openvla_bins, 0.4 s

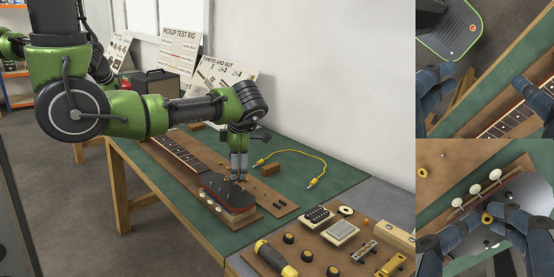R 73 98 789, -2 91 41, 9 41 -91, 7, tips 0 -13 144, 12 11 146, -12 12 146. L -300 -46 937, -1 91 42, 34 -39 86, 65, tips 0 42 145, 12 -41 147, -12 -41 147. Base. Camera 505, 2 -91 -42

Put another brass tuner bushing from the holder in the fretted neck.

128 130 129 127 129 127 12 128 128 128 128 128 128 128 128 128 128 128 128 128 128 128 134 128 128 128 128 128 128 128 128 128 128 128 128
